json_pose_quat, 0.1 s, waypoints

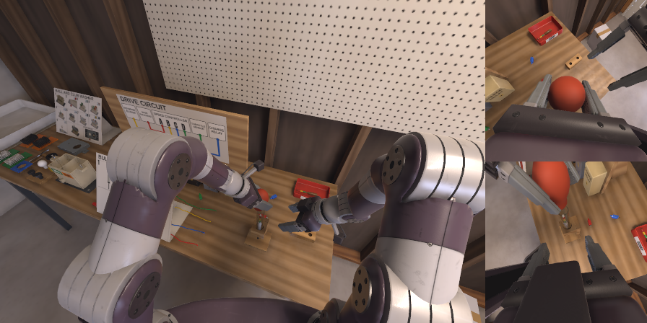R 384 -152 275, 33 53 -78, 85 -53 0, 72. L 442 -72 295, 22 -61 -77, -94 -33 0, 55. Base. Camera 24 -2 882, 72 0 -70, 0 -100 0
{"right": {"position": [0.384, -0.152, 0.275], "rotation": [0.164, -0.825, -0.457, -0.290], "gripper": 0.072}, "left": {"position": [0.442, -0.072, 0.295], "rotation": [0.197, 0.767, -0.543, 0.280], "gripper": 0.055}, "base": [0.000, 0.000, 0.000]}

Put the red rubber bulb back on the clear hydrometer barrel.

{"right": {"position": [0.383, -0.151, 0.274], "rotation": [0.160, -0.826, -0.457, -0.289]}, "left": {"position": [0.442, -0.082, 0.278], "rotation": [0.195, 0.768, -0.537, 0.288], "gripper": 0.046}, "base": [0.000, 0.000, 0.001]}
